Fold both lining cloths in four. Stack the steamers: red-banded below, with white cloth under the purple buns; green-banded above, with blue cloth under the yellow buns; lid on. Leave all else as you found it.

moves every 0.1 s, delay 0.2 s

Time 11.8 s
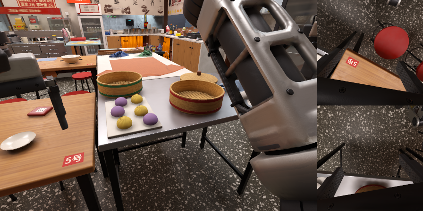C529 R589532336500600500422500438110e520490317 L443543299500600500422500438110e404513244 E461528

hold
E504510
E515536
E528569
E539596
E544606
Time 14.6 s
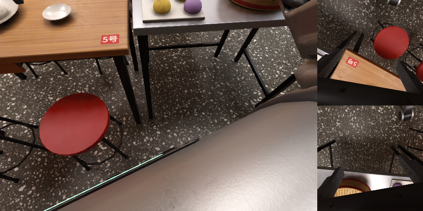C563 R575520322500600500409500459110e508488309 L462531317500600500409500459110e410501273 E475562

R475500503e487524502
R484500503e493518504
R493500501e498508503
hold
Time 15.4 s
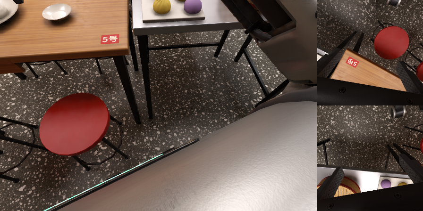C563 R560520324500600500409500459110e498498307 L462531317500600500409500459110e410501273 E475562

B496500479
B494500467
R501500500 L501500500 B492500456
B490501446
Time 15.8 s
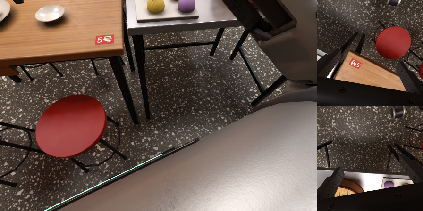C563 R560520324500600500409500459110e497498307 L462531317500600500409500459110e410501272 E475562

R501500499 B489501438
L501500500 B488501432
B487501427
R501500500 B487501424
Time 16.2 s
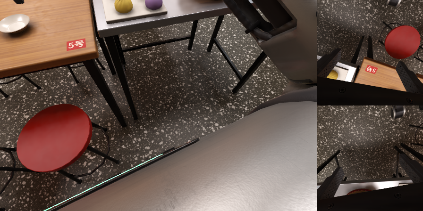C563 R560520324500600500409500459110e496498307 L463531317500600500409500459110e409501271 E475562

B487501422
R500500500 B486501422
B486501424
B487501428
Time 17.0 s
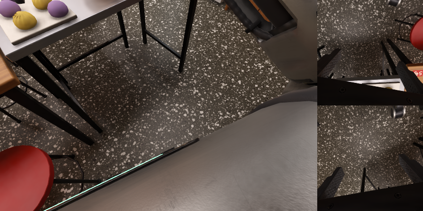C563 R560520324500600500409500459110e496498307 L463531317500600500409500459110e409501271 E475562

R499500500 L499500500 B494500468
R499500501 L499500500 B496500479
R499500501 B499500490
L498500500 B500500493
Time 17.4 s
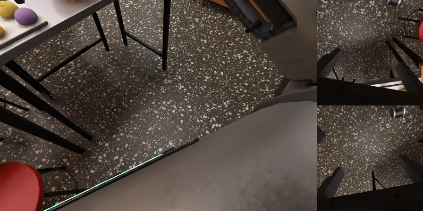C563 R560520324500600500409500459110e498498307 L463531317500600500409500459110e410501273 E475562

R499500500 L499500500 B501500487
B502500474
B503500462
B503500452
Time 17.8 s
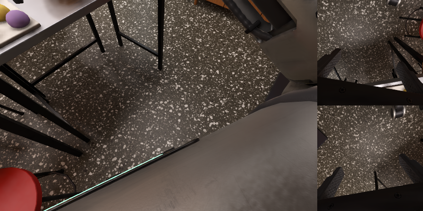C563 R560520324500600500409500459110e498498307 L462531317500600500409500459110e410501272 E475562

R501500500 L501500500 B504500443
B504500435
R501500500 L501500501 B505500429
B505499425
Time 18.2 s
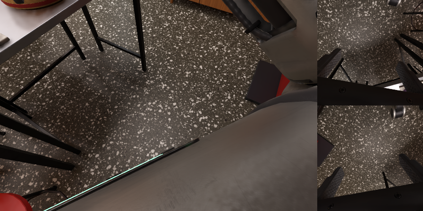C563 R560520324500600500409500459110e496498307 L463531317500600500409500459110e410501270 E475562

B506499423
B506500422
B505500424
B505500428
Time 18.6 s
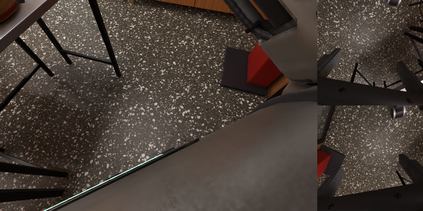C563 R560520324500600500409500459110e496498306 L463531317500600500409500459110e410501270 E475562

B504499434
B504500441
B504500449
B503500459
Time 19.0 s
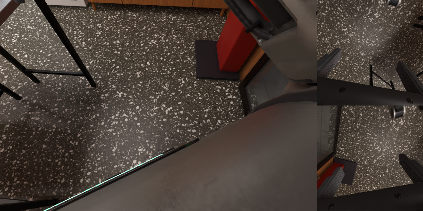C563 R560520324500600500409500459110e497498307 L463531317500600500409500459110e410501271 E475562

L499500500 B502500470
R499500500 B501500481
B501500493
L499500499 B505500499
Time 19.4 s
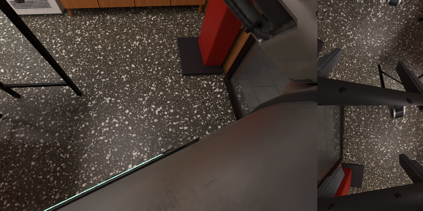C563 R560520324500600500409500459110e498498307 L463531317500600500409500459110e410501272 E475562

B513500501
L499501501 B523500500
B532500500
B540500500
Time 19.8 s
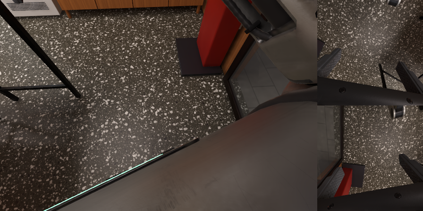C562 R560520324500600500409500459110e499498306 L462531316500600500409500459110e411501272 E475562

B547500500
B554500499
B559500499
B563500499
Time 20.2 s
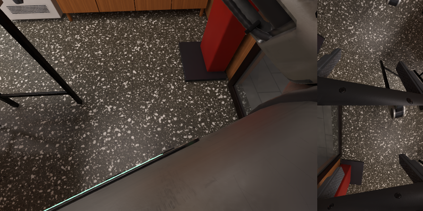C562 R560520324500600500409500459110e499498304 L462531317500600500409500459110e412501270 E475562

B567500500
B569500500
B569500500
R500500500 B569500499
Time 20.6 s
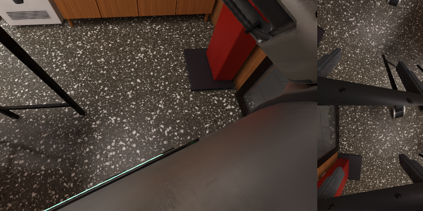C563 R560520324500600500409500459110e500498303 L462531317500600500409500459110e412501269 E475562

B568500499
B565500500
B561500500
B556500500
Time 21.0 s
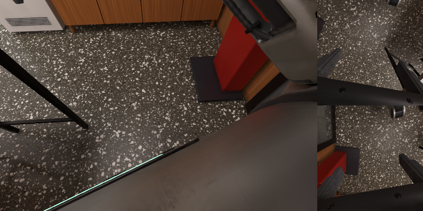C563 R560520324500600500409500459110e500498304 L462531317500600500409500459110e412501269 E475562

R500500500 B550500500
B543500500
B535500500
B527500500
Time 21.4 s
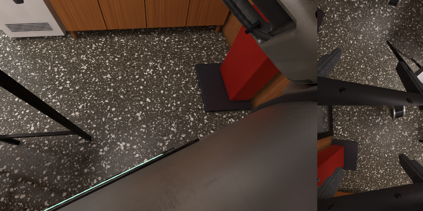C563 R560520324500600500409500459110e499498305 L462531317500600500409500459110e412501271 E475562

B518500500
B509500500
B503500502
B502500508
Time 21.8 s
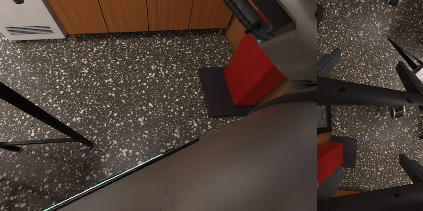C563 R560520324500600500409500459110e499498306 L462531317500600500409500459110e411501272 E475562

B504500517
B507500526
B509500534
R500500501 B512500541
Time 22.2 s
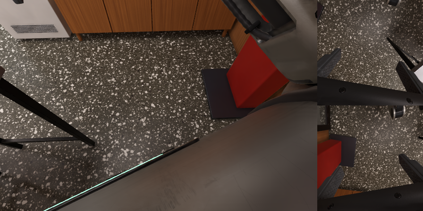C563 R560520324500600500409500459110e499498307 L462531317500600500409500459110e411501274 E475562

B514500549
L499500500 B515501556
B516501562
L499500499 B518501567
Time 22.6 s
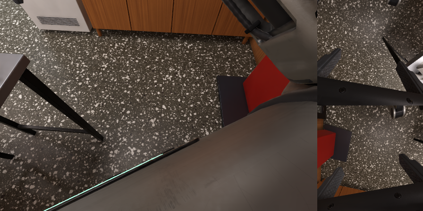C563 R560520324500600500409500459110e500498306 L462531317500600500409500459110e412501274 E475562

B519501572
B520502576
B521502579
B522502581
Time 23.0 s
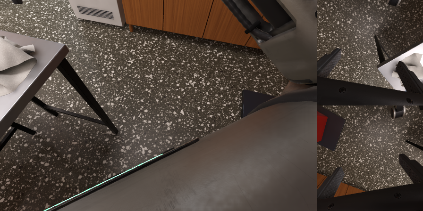C563 R560520324500600500409500459110e501498306 L462531316500600500409500459110e412501274 E475562

B522501582
B522501582
R500500500 B521502582
B521502580
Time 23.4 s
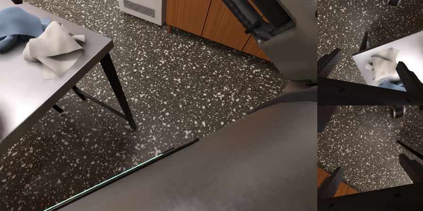C563 R560520324500600500409500459110e501498306 L462531316500600500409500459110e412501274 E475562

B521502578
B520501575
B519501571
B517501565
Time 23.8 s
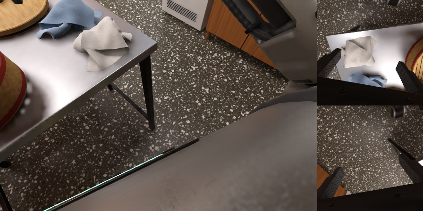C563 R560520324500600500409500459110e501499306 L462531316500600500409500459110e412501274 E475562

B516501560
B514501554
B512500547
B510500539
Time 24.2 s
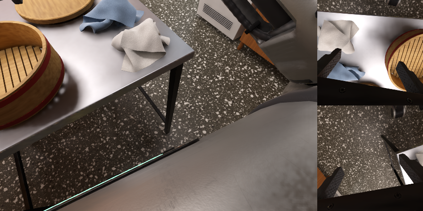C563 R560520324500600500409500459110e500499306 L462531316500600500409500459110e412501274 E475562

B509500531
R500500499 L501500500 B507500523
B504500515
B502500507
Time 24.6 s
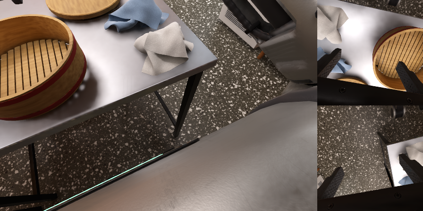C563 R560520324500600500409500459110e499499307 L462531316500600500409500459110e411501273 E475562

B508500501
R500500500 B522500499
L500501502 B534500500
B536500501
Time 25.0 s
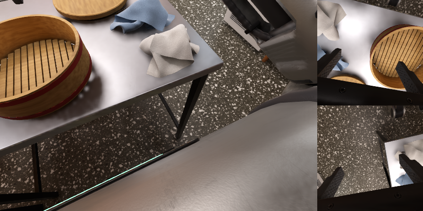C562 R560520324500600500409500459110e498499306 L462531317500600500409500459110e411501272 E475562

B527500501
hold
hold
hold
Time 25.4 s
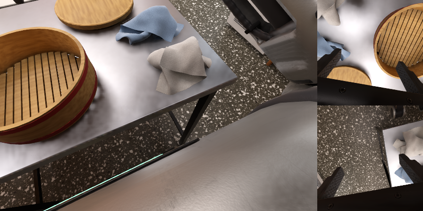C563 R560520324500600500409500459110e499498306 L462531317500600500409500459110e411501272 E475562

hold
hold
hold
hold
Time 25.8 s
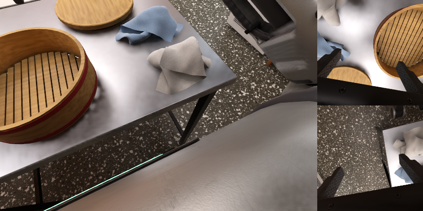C563 R560520324500600500409500459110e498498307 L462531317500600500409500459110e411501273 E475562

R500501500 L500501500
Re499500502 Le498498500
Re499500503 Le497496500
Re498499504 Le497494501
Re498499504 Le497494501
Re498498504 Le496492501
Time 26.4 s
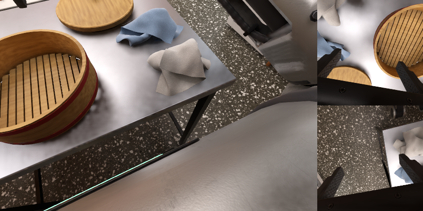C563 R560522324500600500409500459110e498500308 L462533317500600500409500459110e410502273 E475562

R500501500e498499504 L500501500e496492501
Re498499504 Le496491501
Re498499504 Le496491501
Re498498504 Le496490500
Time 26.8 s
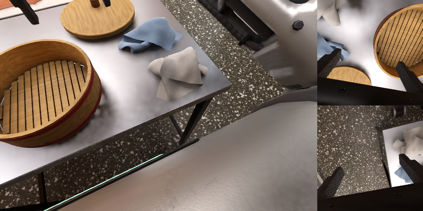C563 R560529324500600500409500459110e497507309 L463540317500600500409500459110e408506273 E475562

Re499499503 Le496490500
Re499500503 Le497491500
Re499499502 L500500500e497491500
Re499498501 Le497490500
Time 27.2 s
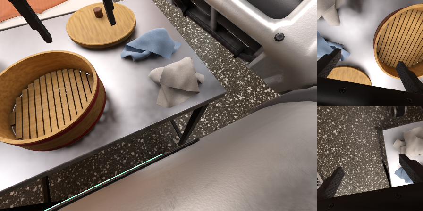C563 R560538324500600500409500459110e496515311 L462549317500600500409500459110e407510274 E475562

Re499498501 Le498491500
R500499500e500499500 Le498492500
Re500500500 L500499500e499494500
Re500499500 Le499496500
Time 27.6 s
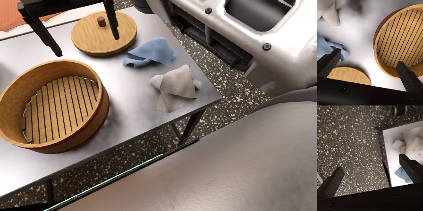C563 R560546324500600500409500459110e496522312 L463557317500600500409500459110e406514274 E475562

hold
hold
hold
hold
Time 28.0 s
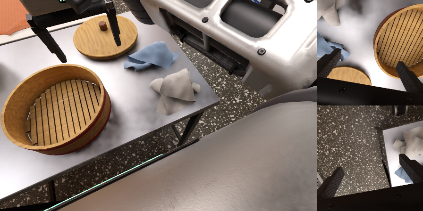C563 R560550324500600500409500459110e496526312 L463561317500600500409500459110e405516274 E475562

L504499496502500498496
L510500491504499496489
L515501486506499493500
L518502483507499491491
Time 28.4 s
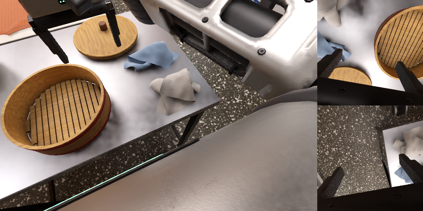C563 R560550324500600500409500459110e496526312 L464561315502600502409503458099e405516273 E475562

L520504482508498490500
L521506482508498490491
L521508483508498490500
L519509485509498489492
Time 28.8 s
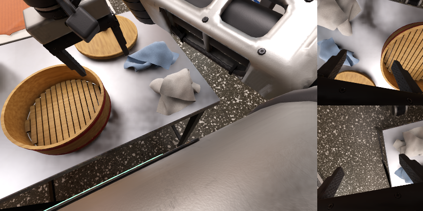C563 R560550324500600500409500459110e496526312 L472562308515598513412519458081e400520270 E475562

L518510486509498489500
L516511488509498489491
L514512490509498489500
L513512492509498489492e492517489
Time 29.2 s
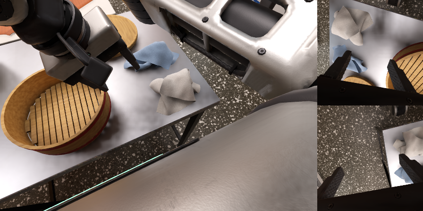C563 R560550324500600500409500459110e496526312 L480566302529592527417539459064e396526267 E475562

L512513494509499490500
L512515497510500490493
L514519502510501490500
L517523506510502491494
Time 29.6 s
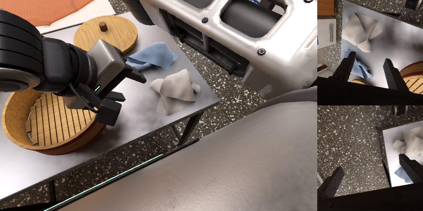C563 R560550324500600500409500459110e496526312 L485572298543581540426556464049e392534262 E475562

L518526510510501492500
L518526512509501492497
L514522511508501494500
L510516508506501496500
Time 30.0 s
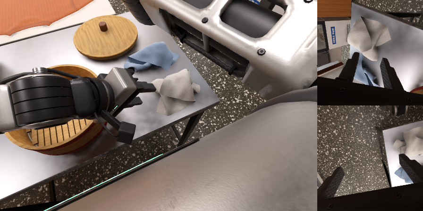C563 R560550324500600500409500459110e496526312 L493582301554568550434571474040e393549258 E475562

L505509504
L501503502501500499500
L500500500
hold
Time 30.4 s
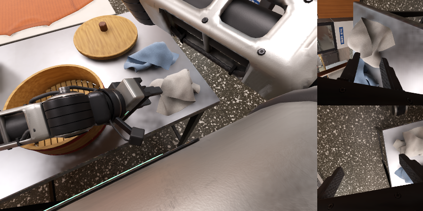C563 R560550324500600500409500459110e496526312 L497588304558562553438576480040e396558255 E475562

L500500500500500500503
L501502502
L503504503500500500494
L505505504
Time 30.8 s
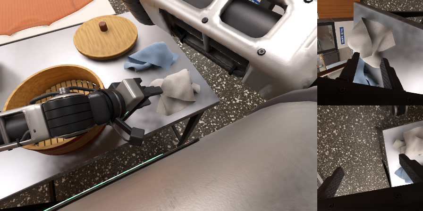C563 R560550324500600500409500459110e496526312 L497588304558561554438576480043e395559255 E475562

L507507506e506501506
L508508507
L508508507
L508508507
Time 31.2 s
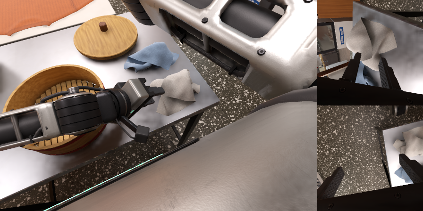C563 R560550324500600500409500459110e496526312 L499591306558561553438576480036e398560256 E475562

L509507507500500500503
L509506507
L508505507500500500495
L506504506
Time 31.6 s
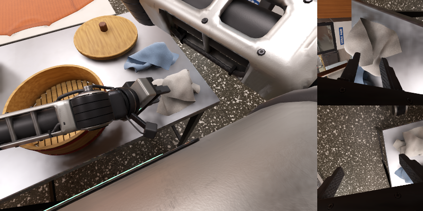C563 R560550324500600500409500459110e496526312 L503595309558561553438576480039e401562259 E475562

L505503504
hold
L501500500
hold
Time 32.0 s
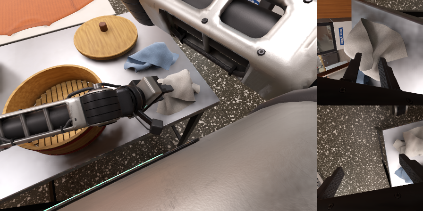C563 R560550324500600500409500459110e496526312 L505596312558561553438576480034e405563260 E475562

hold
hold
hold
L500500500500500500488
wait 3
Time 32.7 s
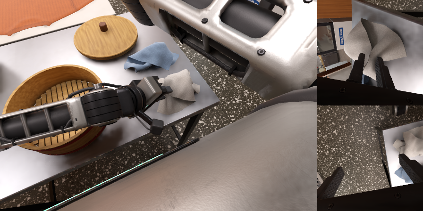C563 R560550324500600500409500459110e496526312 L506596312558561553438576480022e405563260 E475562

L500500500500500500489
hold
L500499500
hold
